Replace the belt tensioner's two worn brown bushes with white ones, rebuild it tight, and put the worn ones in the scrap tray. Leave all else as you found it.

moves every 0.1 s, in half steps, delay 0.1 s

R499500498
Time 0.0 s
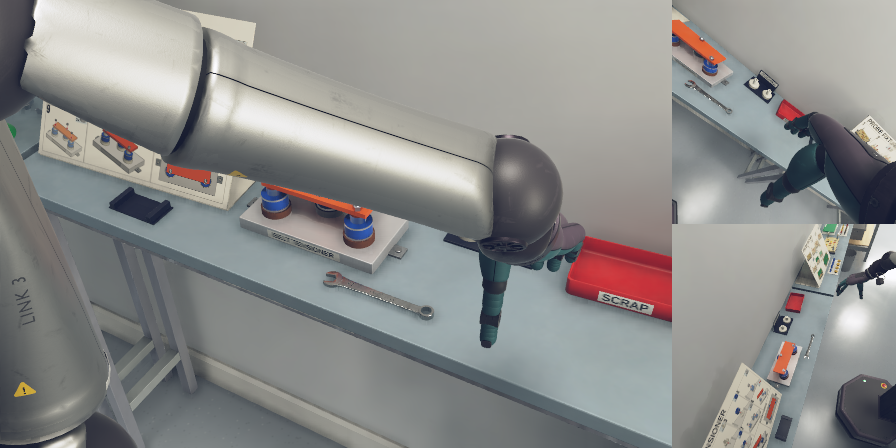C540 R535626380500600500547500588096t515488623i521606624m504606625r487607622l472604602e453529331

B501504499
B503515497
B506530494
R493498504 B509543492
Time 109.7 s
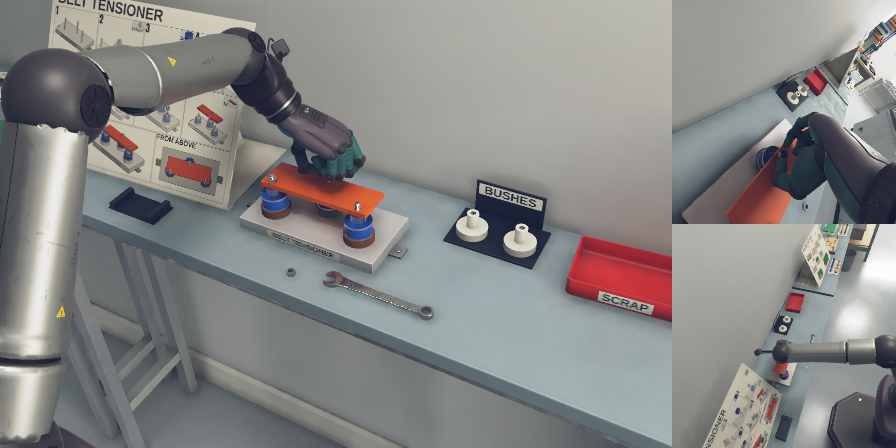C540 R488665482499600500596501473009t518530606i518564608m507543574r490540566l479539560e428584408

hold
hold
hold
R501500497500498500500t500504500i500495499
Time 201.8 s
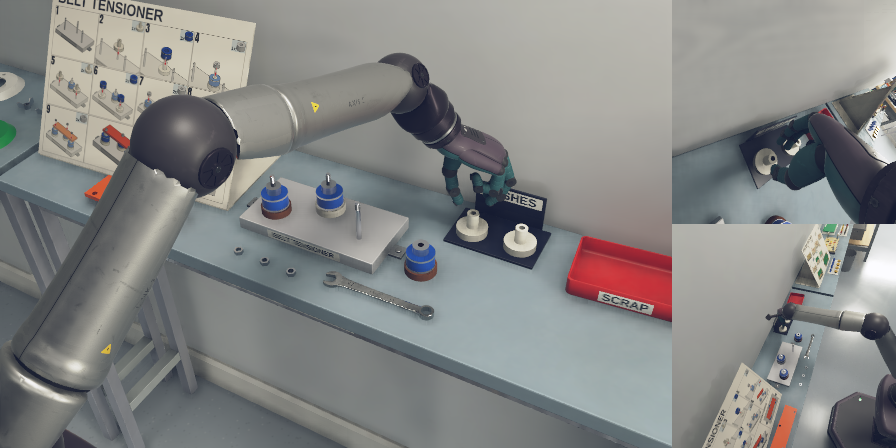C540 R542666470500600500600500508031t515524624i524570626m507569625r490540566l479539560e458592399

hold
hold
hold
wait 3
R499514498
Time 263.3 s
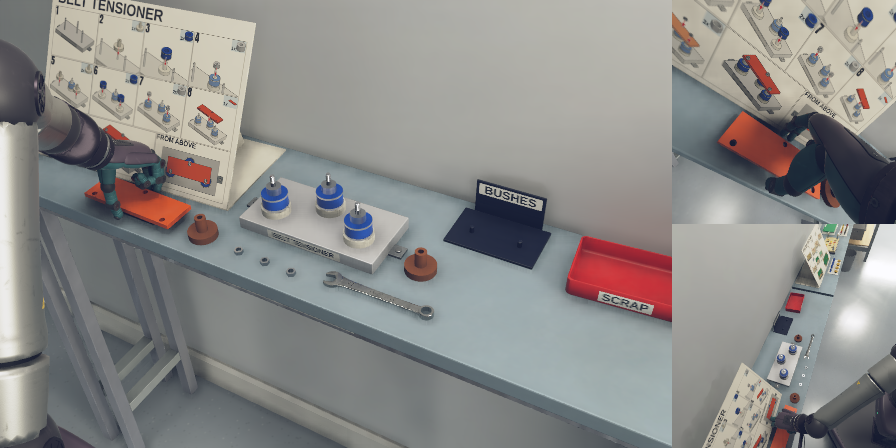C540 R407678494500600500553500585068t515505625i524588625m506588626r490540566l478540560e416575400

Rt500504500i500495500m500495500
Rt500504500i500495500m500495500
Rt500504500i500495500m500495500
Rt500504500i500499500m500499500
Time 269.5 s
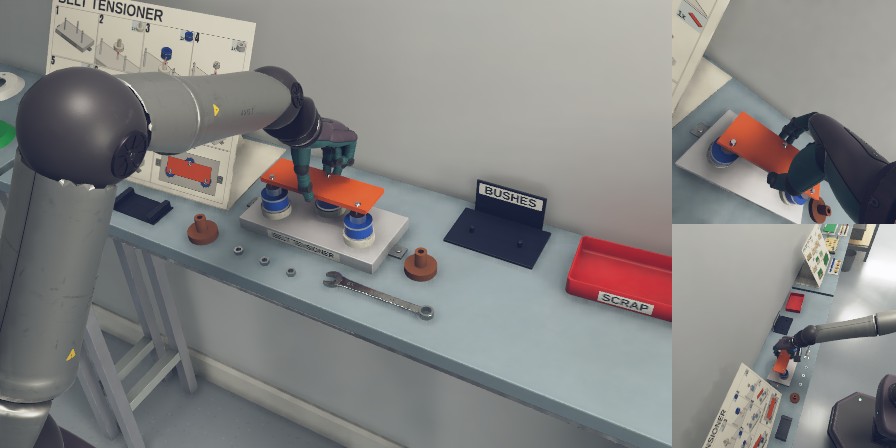C540 R485662478501600500550500587052t516512624i524579625m507579625r490543556l478542551e445573377

R499500498
hold
R499500498500502500500
R498500496
hold
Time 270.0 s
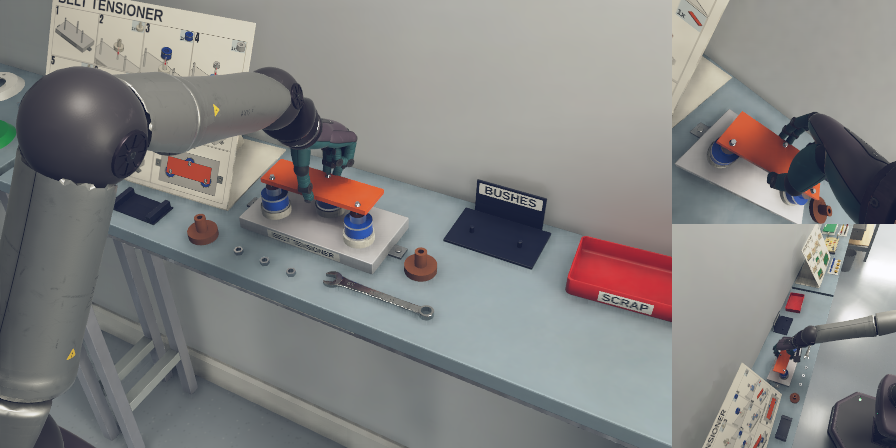C540 R485663478501600500551500586052t516512624i524579625m507579625r490543556l478542551e445573378

R501498497
R502498499500498500500
R502498499500500500500
R500498500500502500500
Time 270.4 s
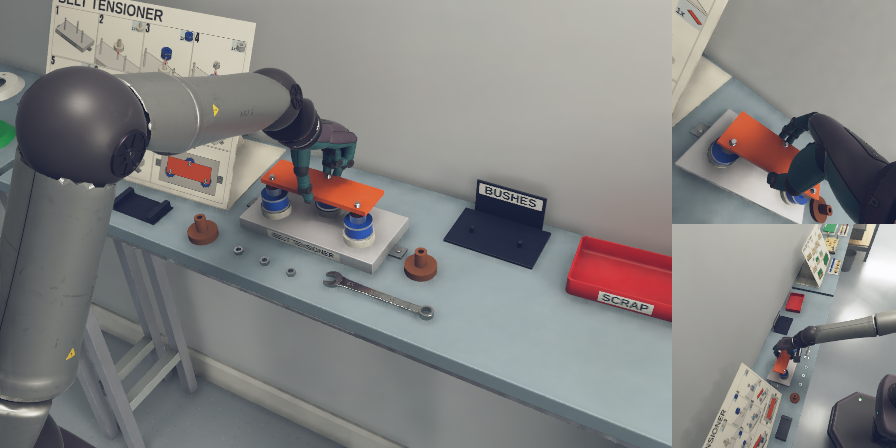C540 R485663478501600500551500586052t516512624i524579625m507579625r490543556l478542551e445573378

R499500498
R498502496500500500500
R500504496
R500504496
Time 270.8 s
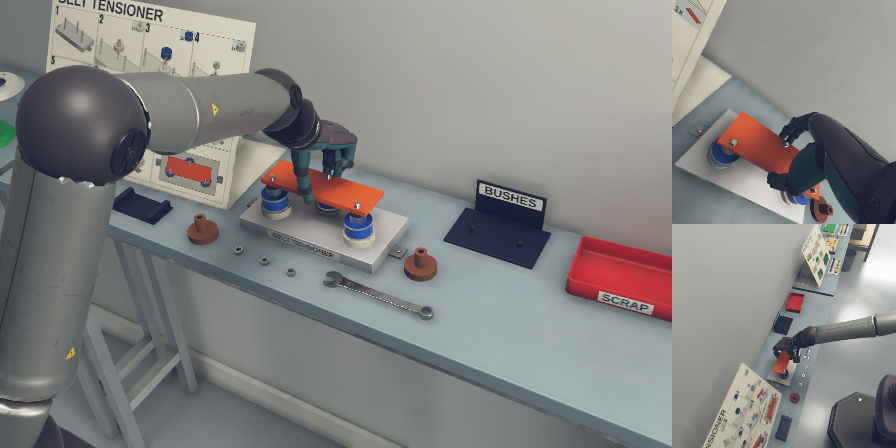C540 R485664478501600499551500586052t516512624i524579625m507579625r490543556l478542551e445573378

R499502498
R499500498
hold
hold
Rt501525495i499487498m499488497
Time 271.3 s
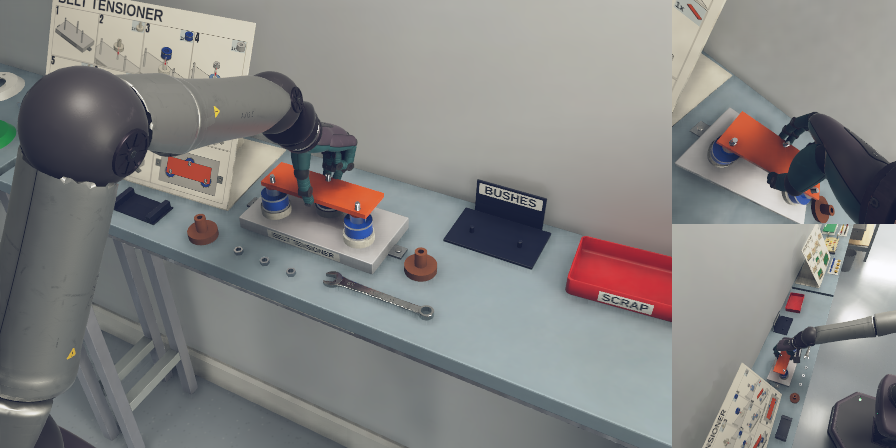C540 R485664478501600499551500586053t515512624i524580625m507580625r490543556l478542551e445573378

Rt500509499i500496499m500496499
R499496498t500499500i500501500m500501500
R499494498t500497500i500503500m500503500
R499488498t500496500i500505500m500505500
R501482497t500492500i500510500m500510500r500498503l500499504
R501472497t500494500i500506500m500506500r500499503l500499503
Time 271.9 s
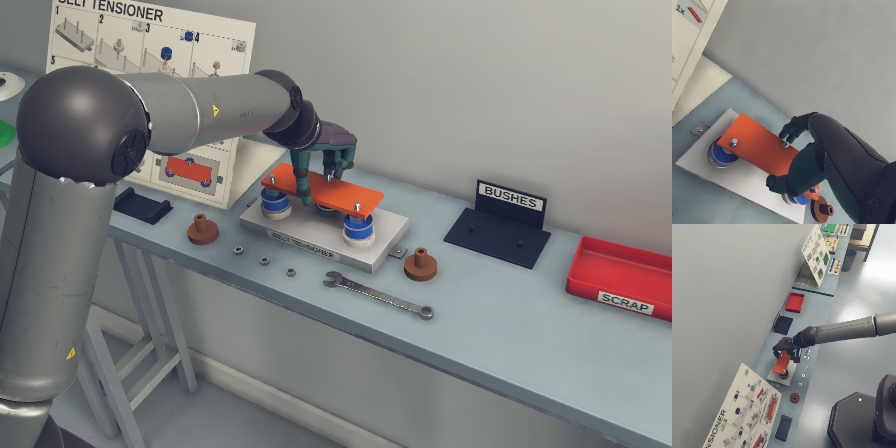C540 R485663478501600500551500586064t515507624i524586625m507586625r490543557l478541552e445573378

R500464496500496500500t500498500r500498506l501498506
R493460483500476500500r500500504l500500503
R485464467500450500500r500500504l500500503
R478476450498422501500r500500502l500500502
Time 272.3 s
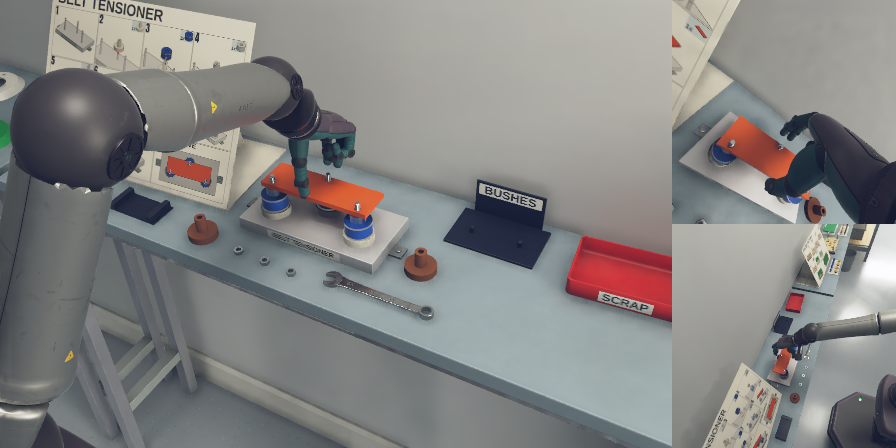C540 R484657476501600499542500591070t515504624i524589625m507589625r490541563l478540557e446572373

R474486439498400501500t500501500r500500502e608546401
R470492432501386502500
R469492428502380504500r500500502l501500501
R469490428504380503500r500499501
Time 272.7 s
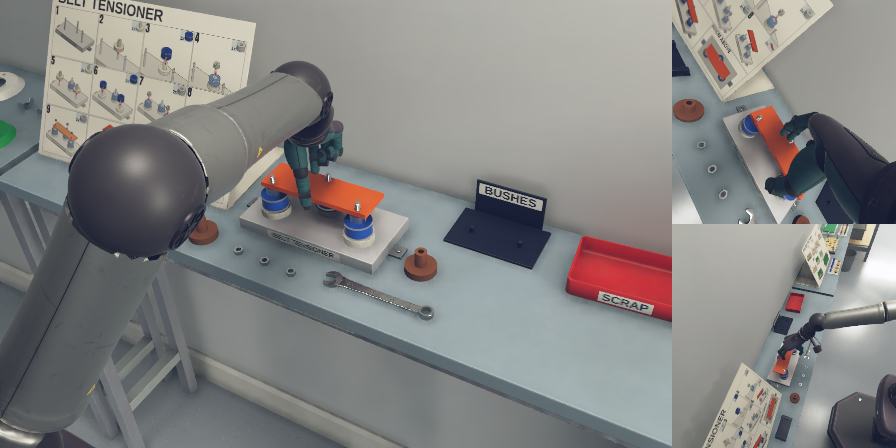C540 R480656466501600498486502599069t515505624i524589625m507589625r490541565l478540559e463580358

R469492430502380504500r500499501
R471496434502390504500l500499501
R473498442500402504500
R479500452499422503500
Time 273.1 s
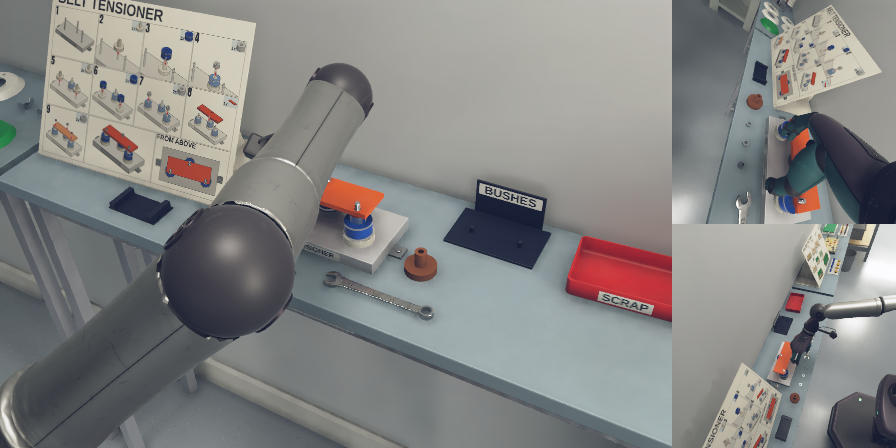C540 R475655457501600500436501577069t515505624i524589625m507589625r490540566l479539560e474590353

R483500464499440503500
R490502476498462501500
R493500488
hold
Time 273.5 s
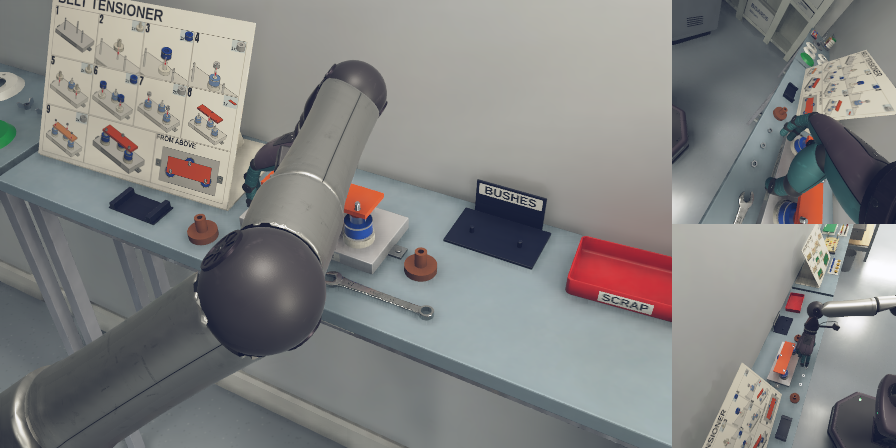C540 R473655452500600500415500553069t515505624i524589625m507589625r490540566l479539560e480597354

hold
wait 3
R497500499
R496500500
hold
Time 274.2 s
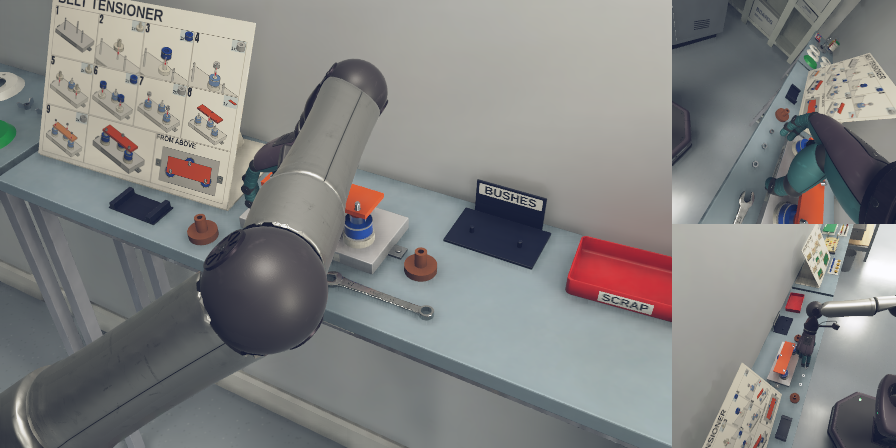C540 R473656452500600500414500551069t515505624i524589625m507589625r490540566l479539560e480597355

hold
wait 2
Ri499501500m500499500
Rt499496501i497505501m499487496
Rt500490500i495511500m498466481
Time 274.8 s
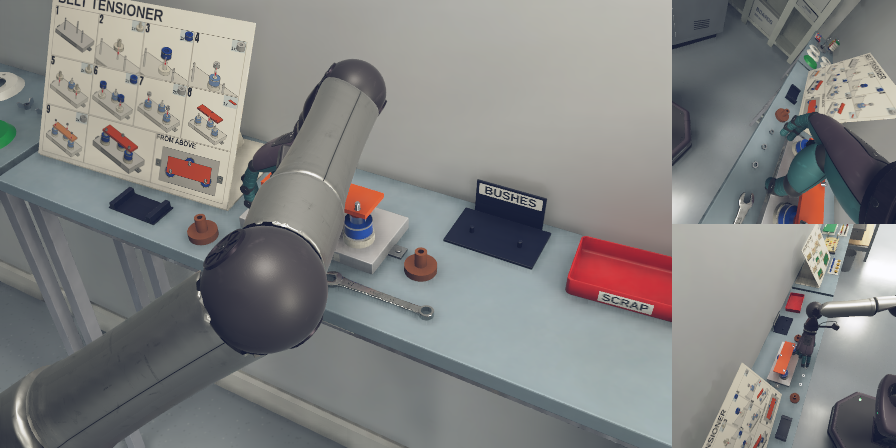C540 R473656452500600500414500551069t515505624i524589625m507588625r490540566l479539560e480597355

Rt500485499i494513499m499460463
Rt500487498i494511498m501473459
Rm501488473
hold
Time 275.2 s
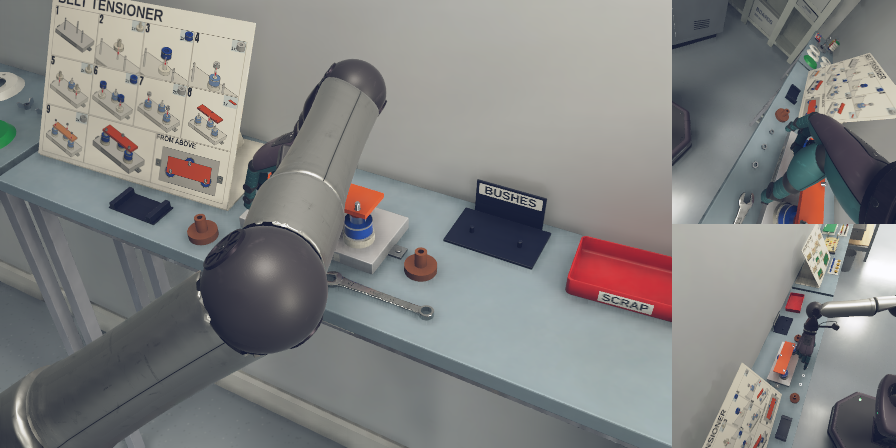C540 R473656452500600500414500551071t515489623i516605624m506546584r490540566l479539560e480597355

Rm500499494
hold
R499510498t500515502i499488502
R499530498t500516501
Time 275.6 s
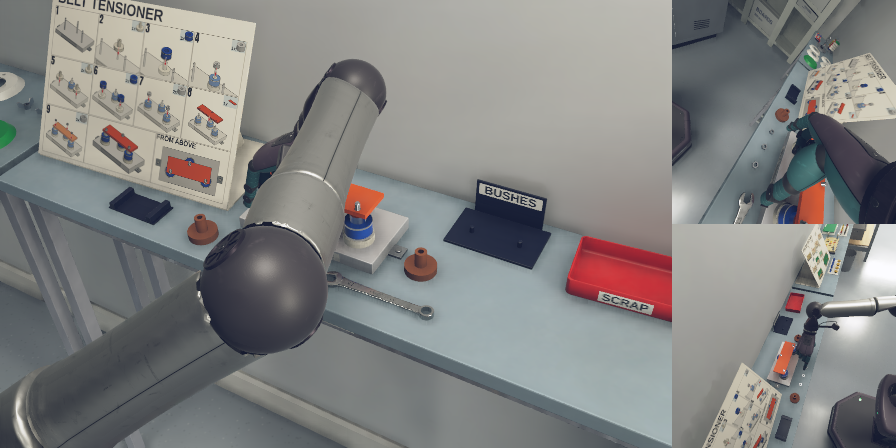C540 R473656452500600500414500551067t515491624i515603625m506544575r490540566l479539560e480597355

R499548498t500514498i500487500
R499554498t500509493i500489492
R497544499t501511485i501489487
R498528496t501510485i501489484
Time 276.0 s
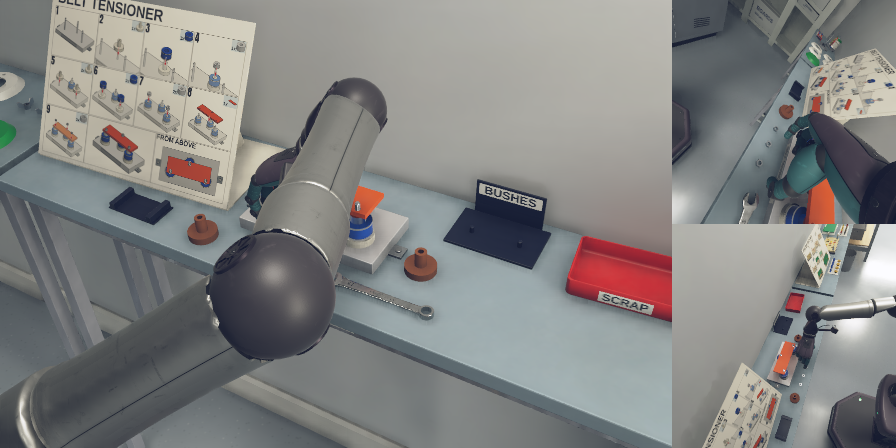C540 R473663452500600500414500551042t515508620i515585621m506544575r490540566l479539560e482599355

Rt501511489i501490489
Rt501511495i501490495
Rt501510498i501491499
Rt500501499i500499499m500500499l500500499
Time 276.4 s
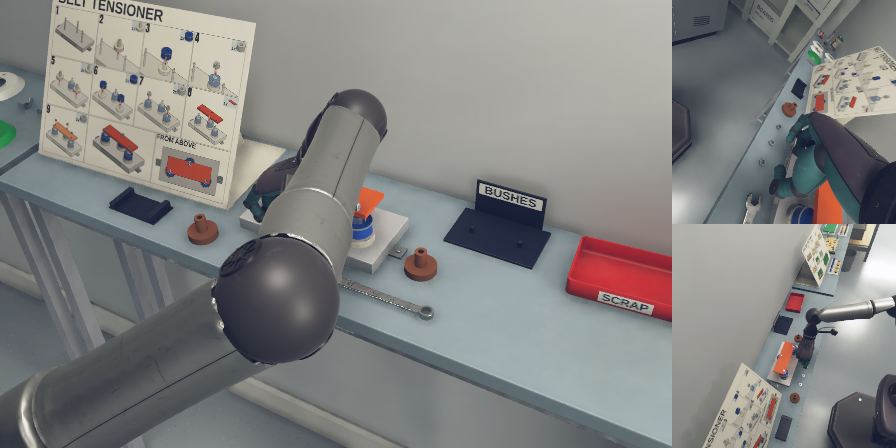C540 R473665451500600500414500551019t517524606i517571608m506544575r490540566l479539560e482600355

Rt500504498i501495497m500500497r500500498l500501498
Rt501504500i501495500m500499500r500500501l500501500
Rt500501499i501494499m500499500r500500499l501500500
Rt500499501i500498502m500500501r500500501l501500501
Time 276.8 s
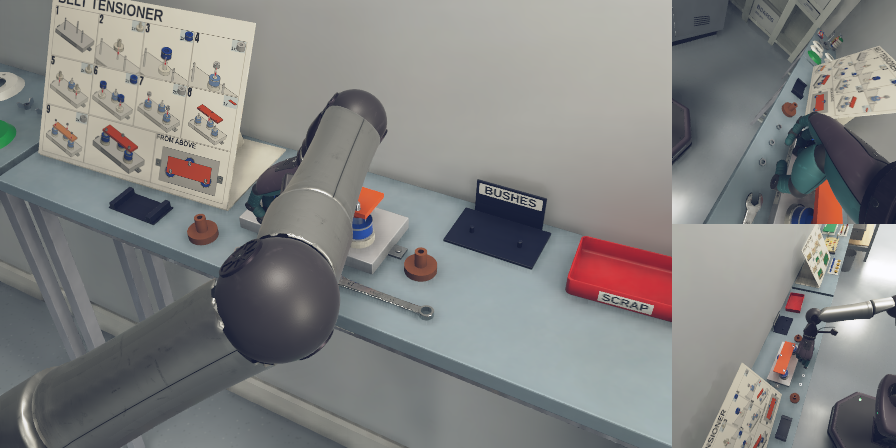C540 R473665451500600500414500551012t517527606i518565607m506543574r490540566l479539559e482600355

Rt500501500i500498500
Rt501509498i501492497m500500498r500500498l500500498
Rt500501500i500498500m500500501r499500500l500499500
Rt500500501i499503501r500500501l500500501
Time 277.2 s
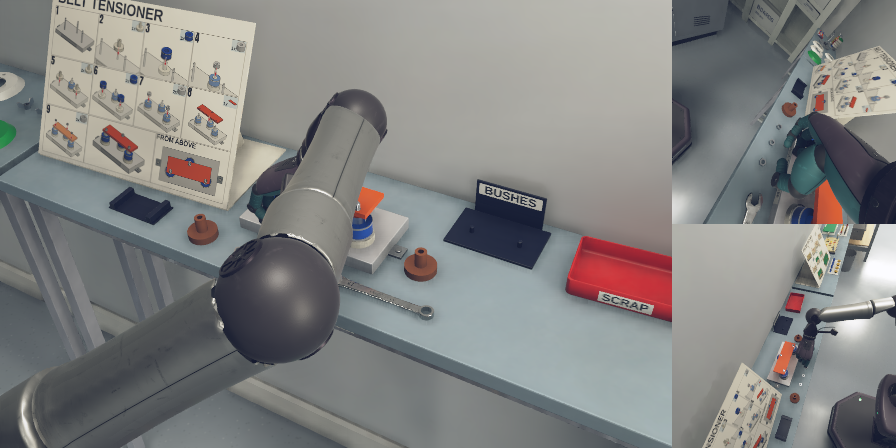C540 R473665451500600500414500551006t518531605i518561605m506543573r490540565l479539558e482600355

Ri499505502
R497504499
R498524501
R498548501500502500500
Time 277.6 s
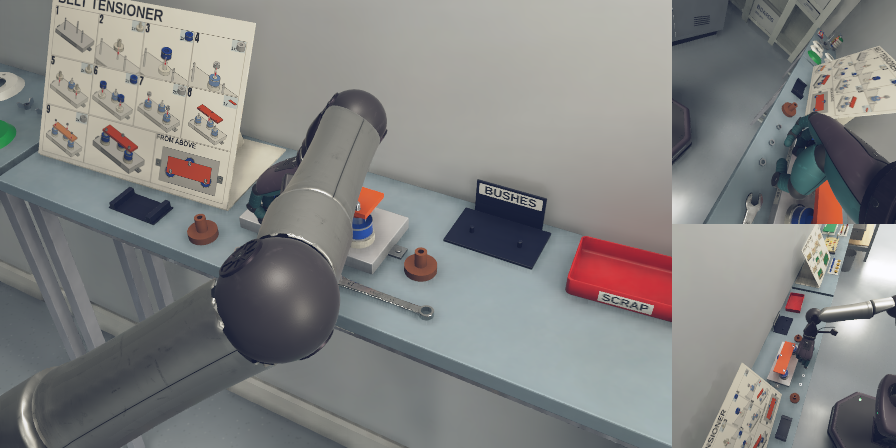C540 R473666452500600500414500551010t517529606i518565607m506543575r490540566l479539560e483601355

R498568501500504500500e520532503
R500578500
R500570500
R497556499
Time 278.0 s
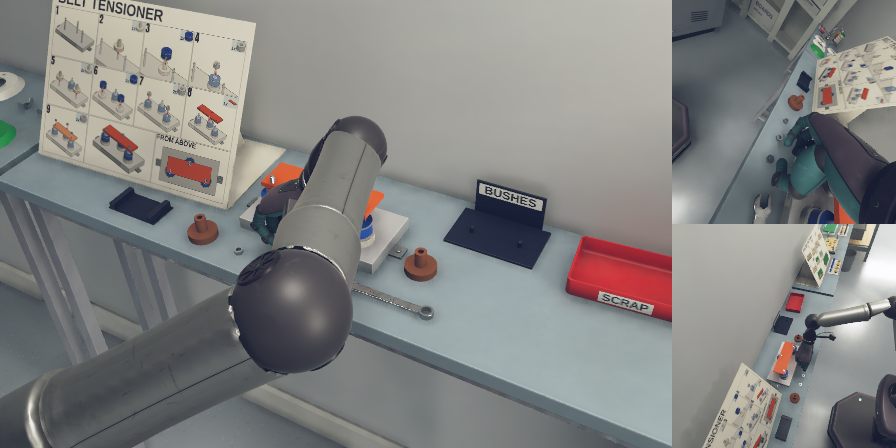C540 R473676452500600499415500553010t517529606i518565607m506543575r490540566l479539560e485604356

R497544499
R497538499
R499530498
R499522498
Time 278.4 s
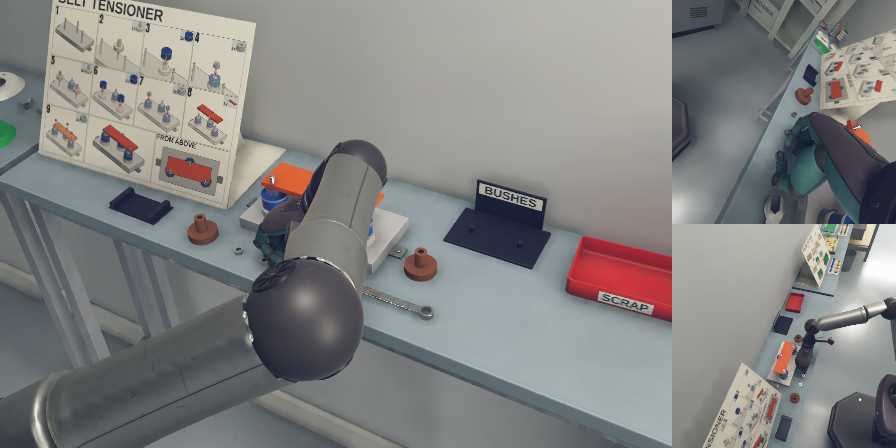C540 R473684452500600500415500553010t517529606i518565607m506543575r490540566l479539560e487609357

R499514498
hold
hold
R499500498500502500500
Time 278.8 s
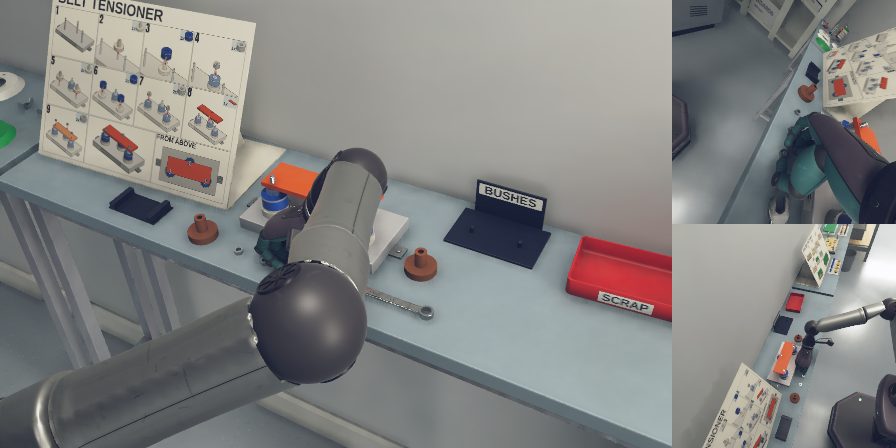C540 R473686452500600500415500553010t517529606i518565607m506543575r490540566l479539560e488609357

Ri500500501
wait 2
Rt500505500i500496501
hold
Ri500495500
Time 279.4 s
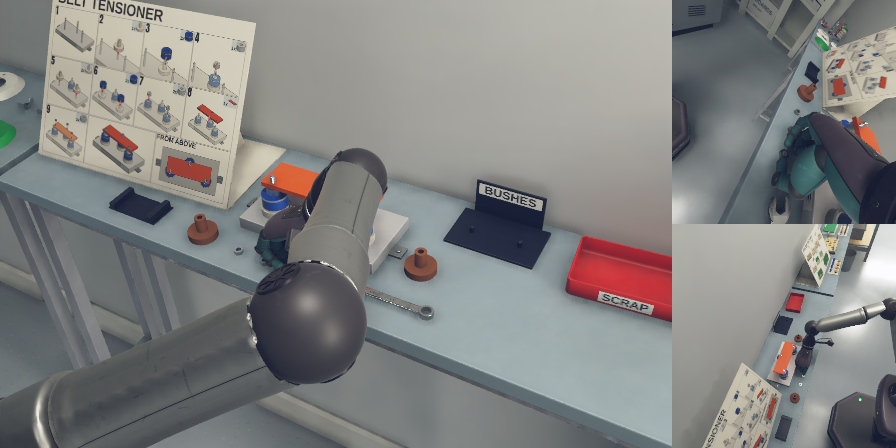C540 R473686452500600500415500553009t517530606i518564607m506543575r490540566l479539560e488609357

Ri500495500
Rt500501500i500495500
Rt500497500i500499500
Rt500500499i500499499m500500499r500500499l500500499
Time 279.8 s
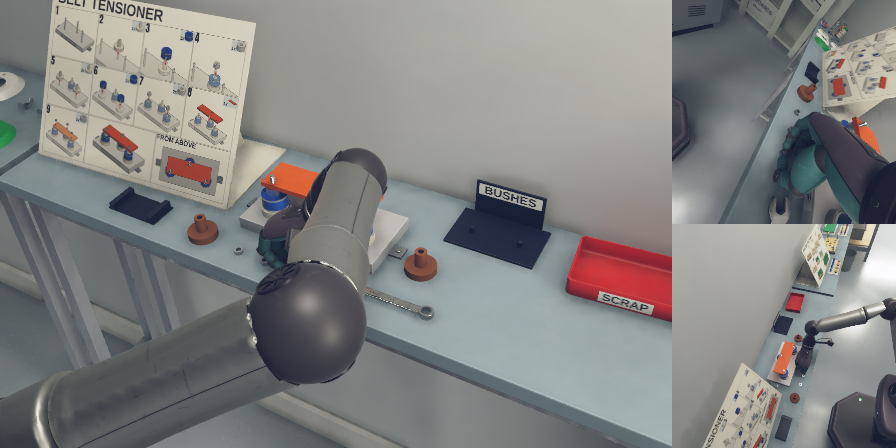C540 R473686452500600500415500553003t517534607i518559608m506543574r490540566l479539560e488609357

Rt501503498i501497498m500500497r500500497l500500497
Rt501505498i501495498l501500497
Rm500500497r500500497
R497498499t500505498i501494498m500500497r500500497l501501497
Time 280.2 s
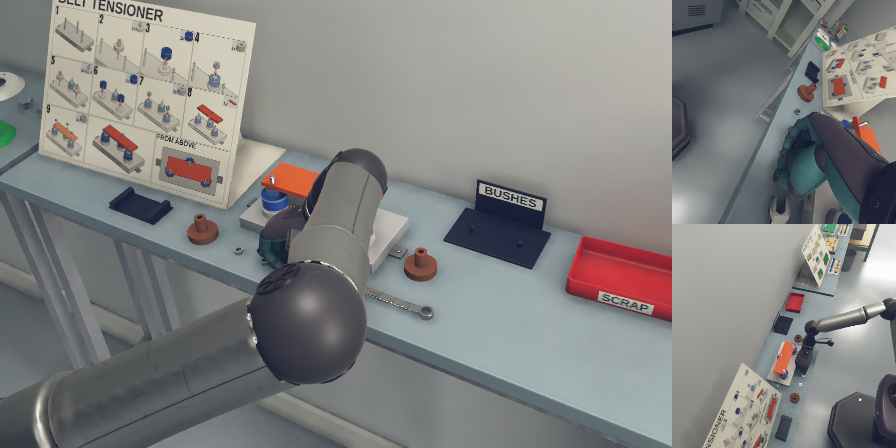C540 R473686452500600500415500553002t518534606i519558607m506543572r490540564l479539557e488609357

R497492499m500500497r500500497
R497488499m500500497r500500497l500500498
R499482498t500506498i501494497m500500497r500500497l500500498
R499480498
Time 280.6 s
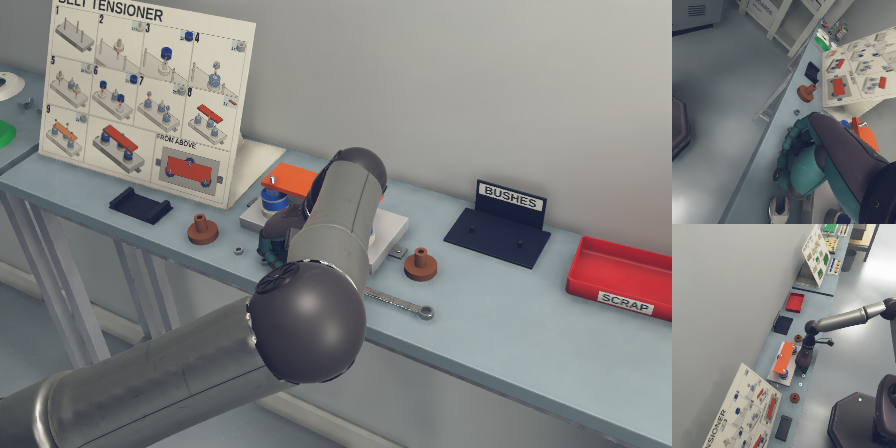C540 R473685452500600500415500553002t518534606i519558608m506543568r490540560l479540555e487609357

R499478498m500500497r500501497l500501498
R499482498
hold
Rm500501498r499501499l500501499
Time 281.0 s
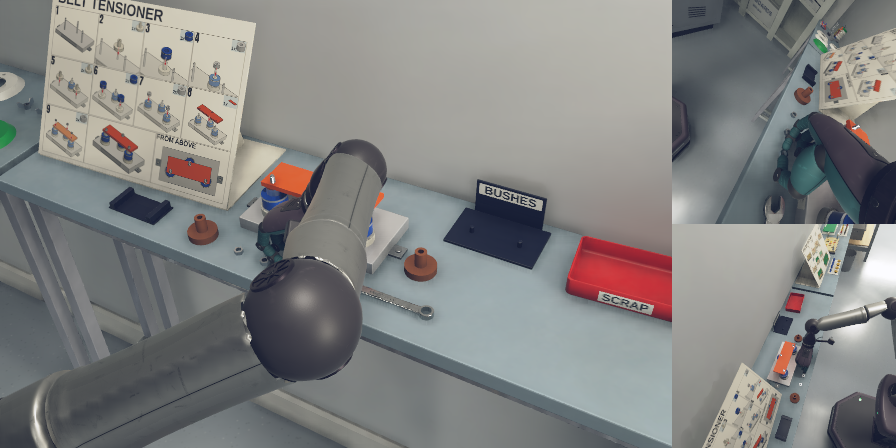C540 R473682452500600500415500553002t517534606i519558608m506543565r491541557l479541552e487607356

hold
hold
R497484499m500501499r500502499
R497468499
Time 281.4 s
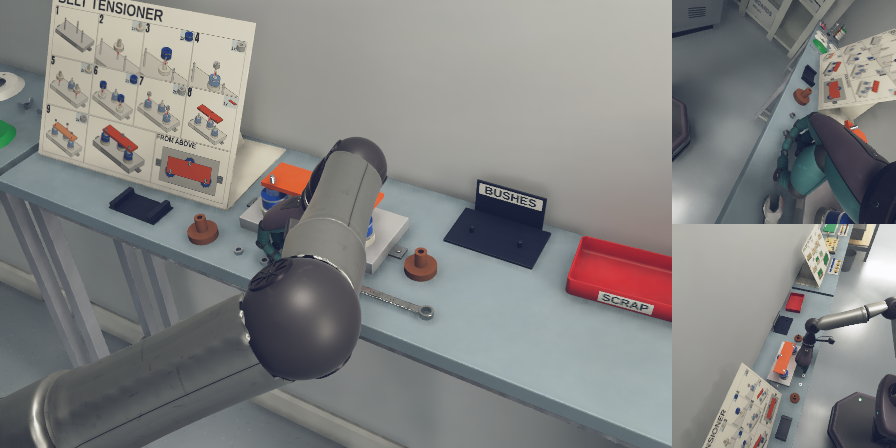C540 R473682452500600500415500553002t517534606i519558608m506544563r490542556l478542551e486607356

R497442499
R500420500
R514398506
R533388514500504500500
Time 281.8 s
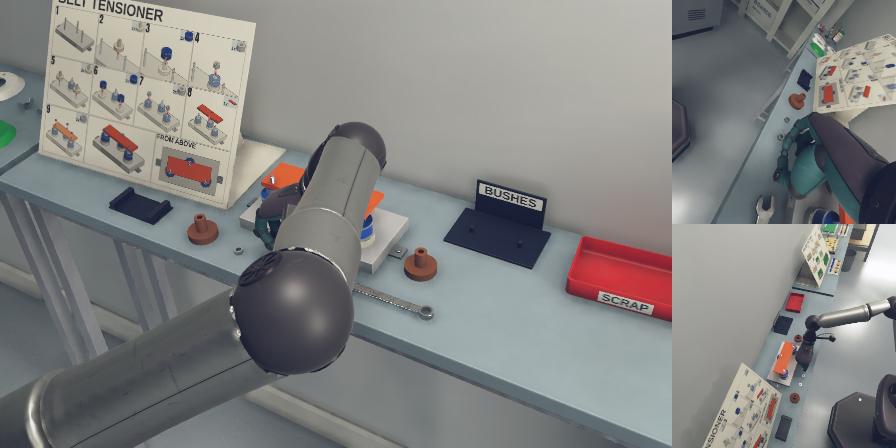C540 R473673452500600500415500553003t517534606i519558608m506545562r490543556l478542551e484602355

R569408531500508500500
R600442547500514500500
R615474554500514500500e520542567
R609492551500514500500
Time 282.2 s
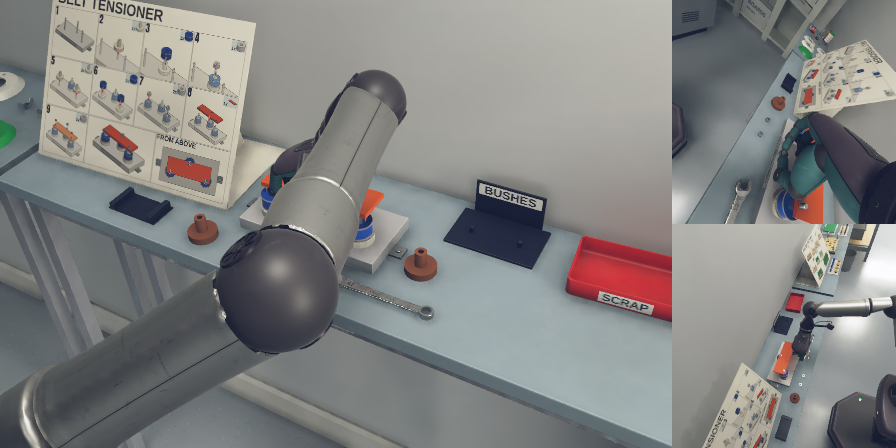C540 R484659457500600500418500557003t517534606i519558608m506545562r490543556l478542551e484603362

R583508537500510500500
R556518524499508498500
R530518514
hold
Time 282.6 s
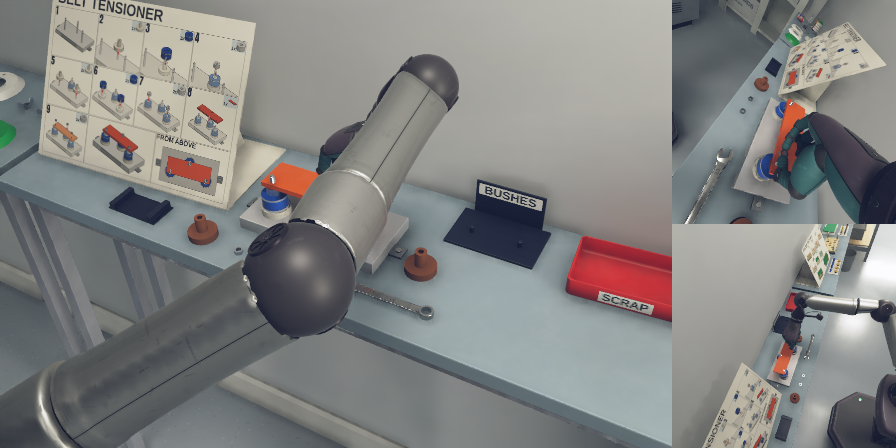C540 R497660463499600500421499562003t517534606i519558608m506545562r490543556l478542551e486608369

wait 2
R499500498
hold
R499502498
R499506498
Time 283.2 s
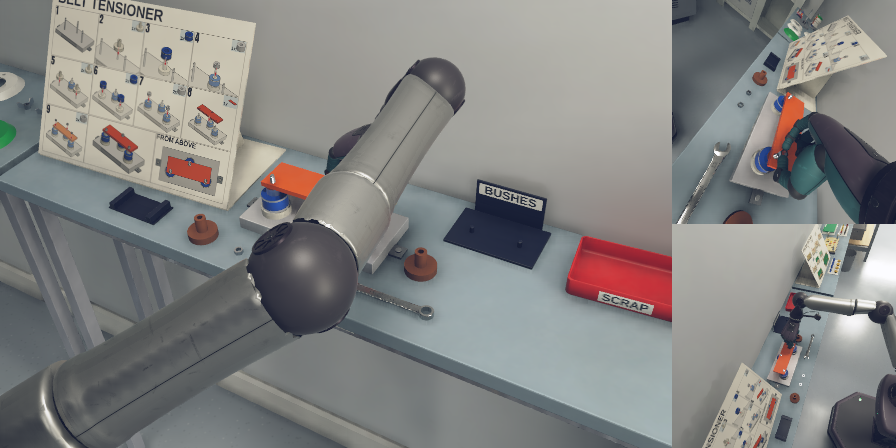C540 R499661464500600500422500562003t517534606i519558608m506545562r490543556l478542551e486609370

R499510498
R498512496
R498510496
hold
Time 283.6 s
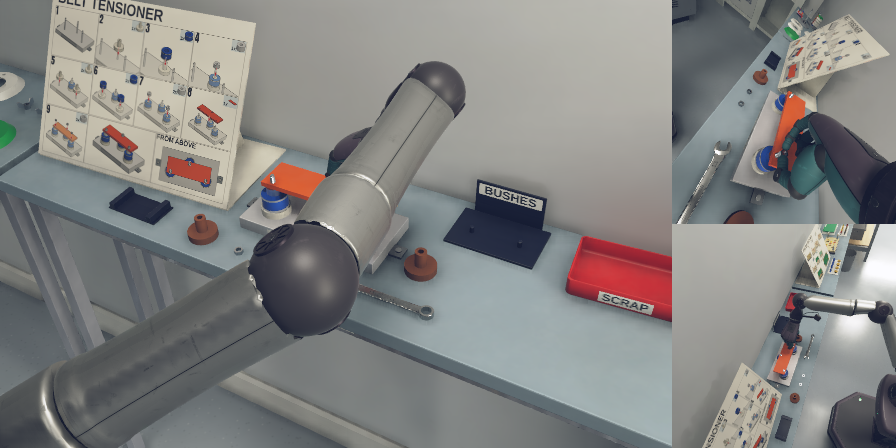C540 R499663464500600500422500562003t517534606i519558608m506545562r490543556l478542551e486610370

R497502499
hold
hold
hold
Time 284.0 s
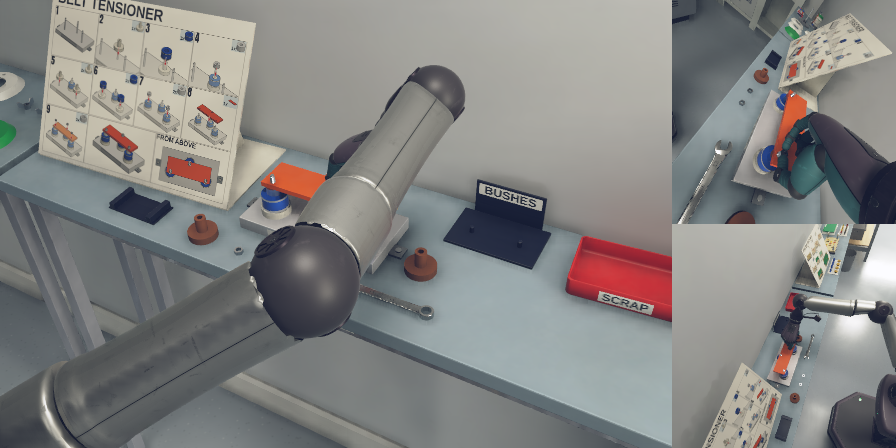C540 R499664464500600500422500562003t517534606i519558608m506545562r490543556l478542551e486610370

R499502498t501508496i501491495m500500501
R499504498t502510495i502489494
hold
R499504498t501511495
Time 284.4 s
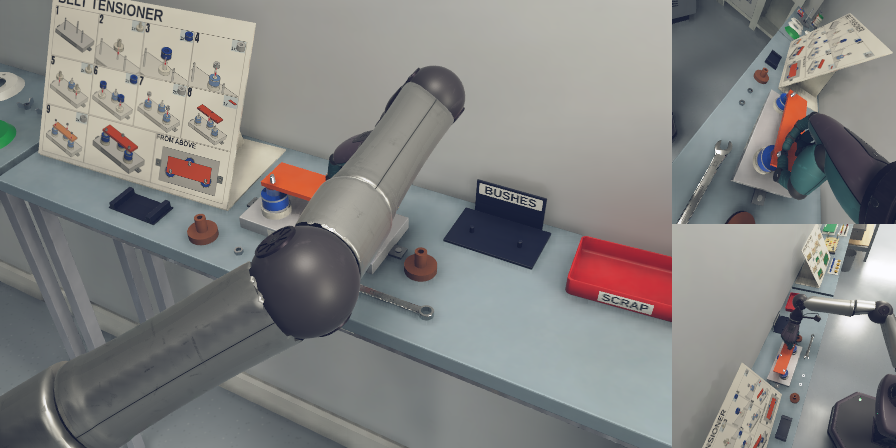C540 R499664464500600500422500562003t518534606i519558608m506545563r490543556l478542551e486610370

R499502498500506500500i501489493m500500499
R498502496500514500500
R498500496502534499500
R499500498502556499500
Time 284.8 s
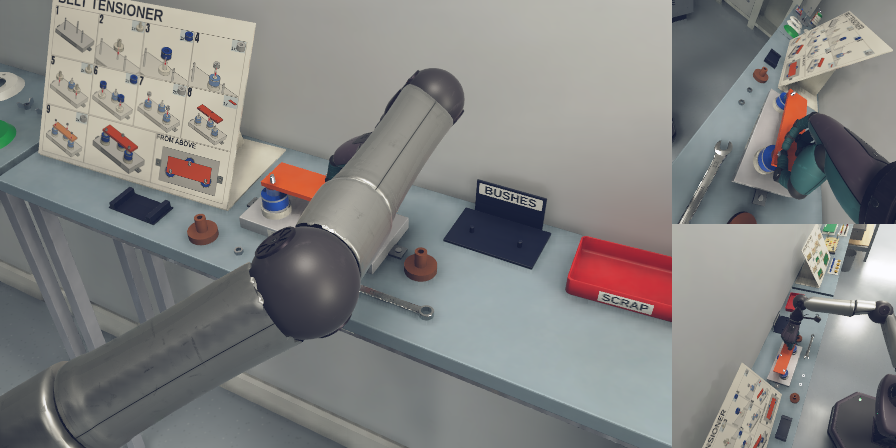C540 R499665464500600499424500564002t518534606i519558608m506545563r490543556l478542551e486610369

R501500497500590500500
R501500497500618500500
R500502496500636500500
R498502496502642499500
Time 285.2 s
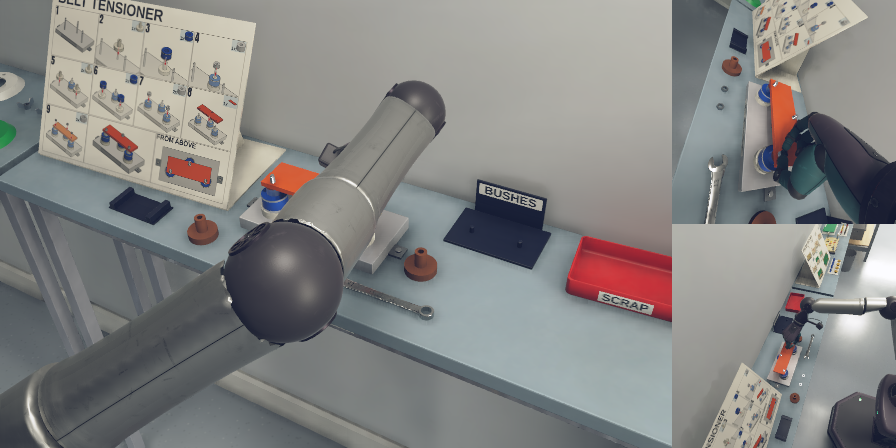C540 R499665464500600499465501594002t517534606i518558608m506545562r490543556l478542551e477594359

R497502495502636499500
R497502495504626498500
R497502495504616498500
R495500496504610498500e358442591
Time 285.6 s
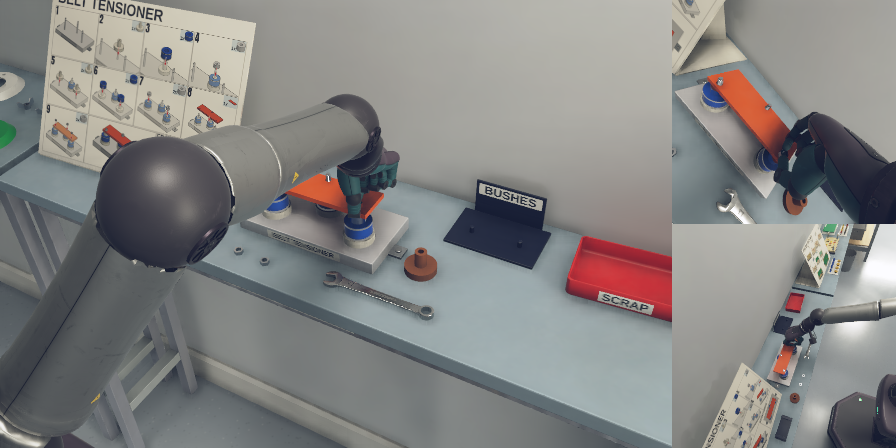C540 R499665464499600499538502593003t517534606i519558607m506545562r490543556l478542551e453575367

R495500496502606499500
R495500496502608499500
R495498496499614498500
R495498498499624498500
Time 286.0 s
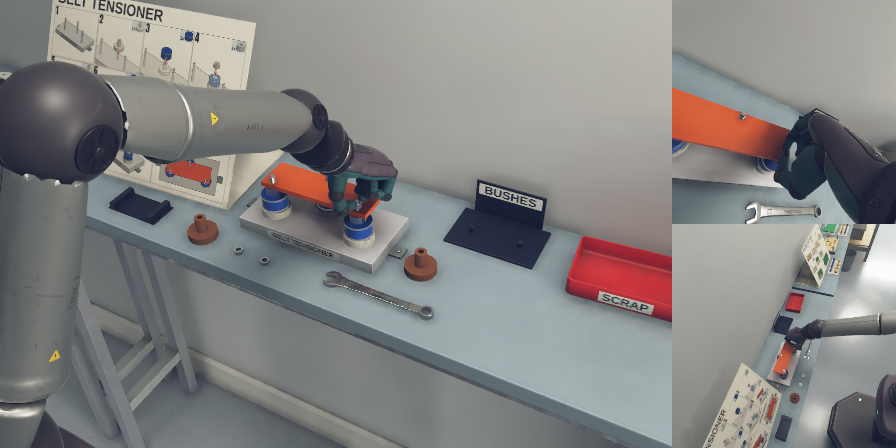C540 R499665463498600500583501555003t517534606i519558607m506545562r490543556l478542551e436570381

R495498498498634496500
R495498498498638496500
R493498499498630496500
R494498501496614497500e508560591
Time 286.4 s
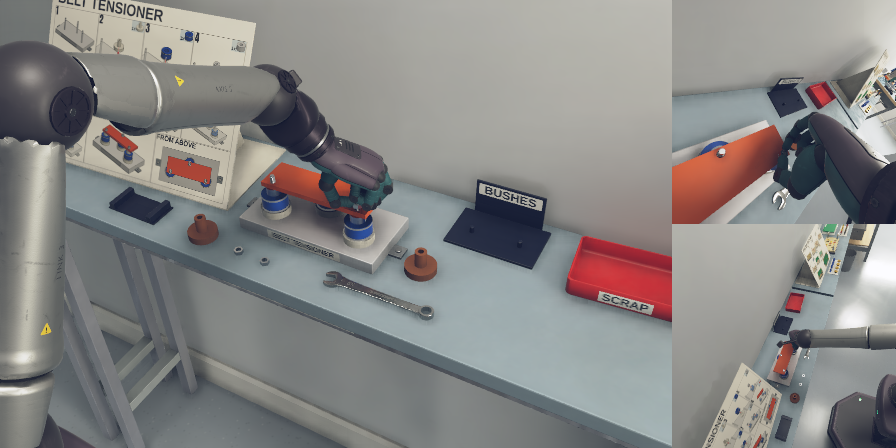C540 R499665463499600501599502486002t517534606i519558608m506545562r490543556l478542551e430576396

R494498501497590499500
R494498501497564499500
R496498500497538499500
hold
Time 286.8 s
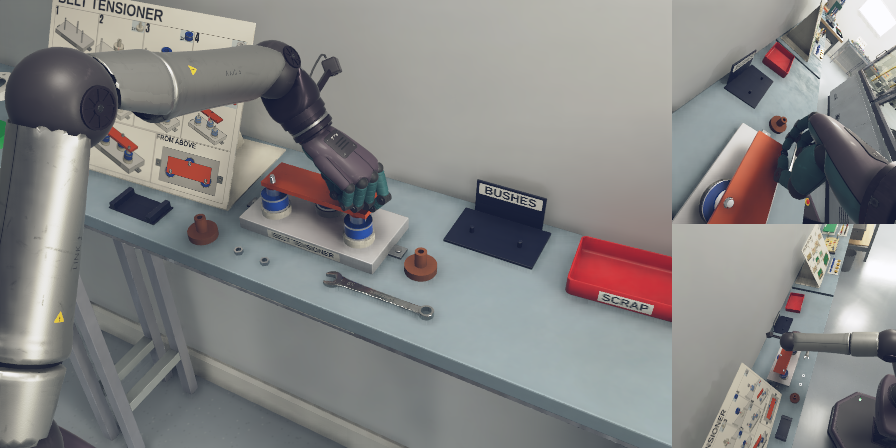C540 R498665463500600501583501444002t517534606i518558608m506545562r490543556l478542551e431582404

hold
hold
hold
R497496499501494502500t501507497i501491495
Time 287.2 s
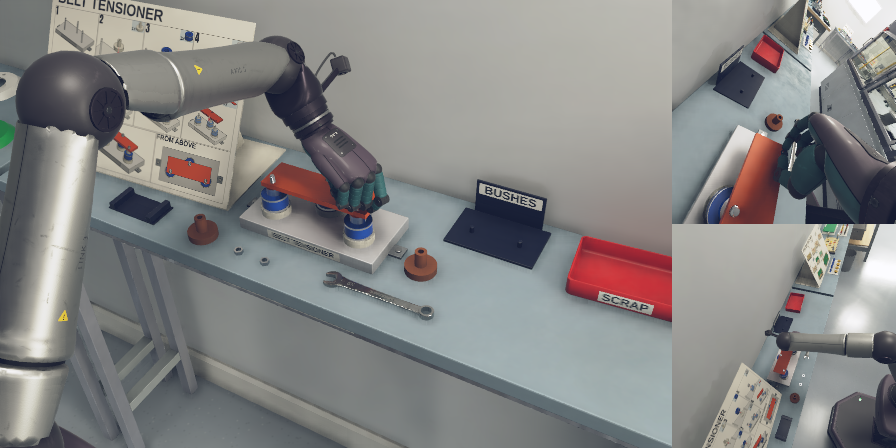C540 R498665463500600500578500437002t517535606i518558608m506545562r490543556l478542551e432583406

R497494499501486502500t500502499i500497499
R497492499500462500500t500499500i500501500
R499492498500438500500t500496501i500503499
R501494497500408500500t500494501i500505499
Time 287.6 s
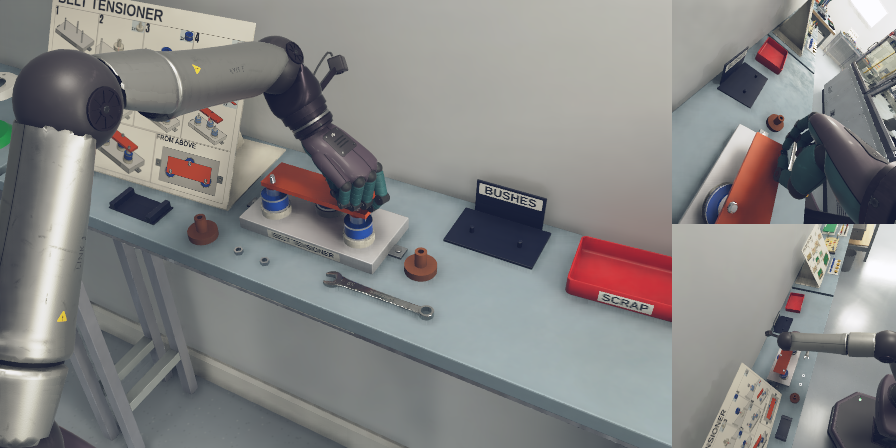C540 R498664463500600500582500443002t517535606i518559609m506545562r490543556l478542551e431582404

R501498497500384500500t500496500
R501498497500370500500m500499505r500499502l500500502
R501498497500364500500m500499506r500498506l500499503
R501498497502370499500m500500506r500498504l500499503
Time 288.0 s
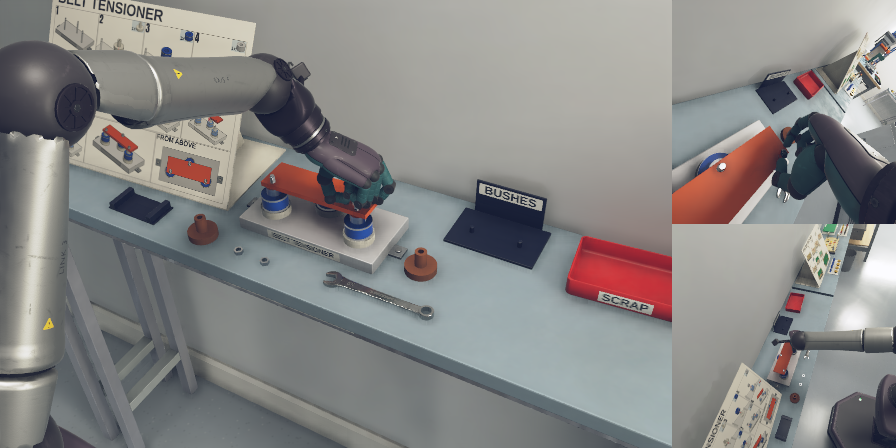C540 R498664463499600500600501496009t517530607i518563608m506545563r490543556l478542552e430574392

R501498497502378499500m500500506r500497504l501498506e558484410
R504498498504386498500m500500505r500498504
R504496498504390498500m500499504
R504496498504390498500
